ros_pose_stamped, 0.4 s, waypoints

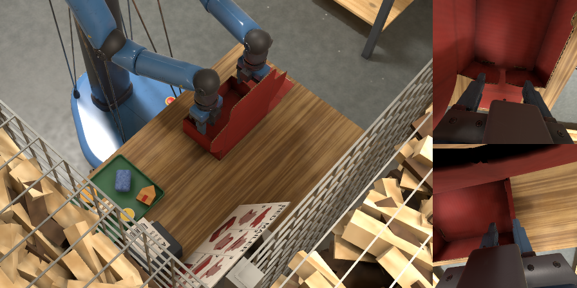R 506 -114 881, 2 0 -100, 1 -100 0, 30. L 504 98 865, 0 0 -100, -100 0 0, 70. Base. Camera 1129 -846 2503, -30 38 -87, 74 67 4
right_pose: {position: {x: 0.5064, y: -0.1141, z: 0.8815}, orientation: {x: 1.000, y: 0.003, z: 0.012, w: 0.000}}
right_gripper: {position: 0.0298}
left_pose: {position: {x: 0.5044, y: 0.0984, z: 0.8646}, orientation: {x: -0.709, y: 0.706, z: -0.001, w: 0.000}}
left_gripper: {position: 0.0702}
base: {forward: 0.0000, left: 0.0000, turn_left: 0.000}

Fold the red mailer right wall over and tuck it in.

right_pose: {position: {x: 0.5067, y: -0.1084, z: 0.8615}, orientation: {x: 1.000, y: 0.005, z: 0.005, w: -0.001}}
right_gripper: {position: 0.0288}
left_pose: {position: {x: 0.5052, y: 0.0988, z: 0.8572}, orientation: {x: -0.706, y: 0.708, z: 0.006, w: -0.005}}
left_gripper: {position: 0.0704}
base: {forward: -0.0001, left: 0.0002, turn_left: 0.000}
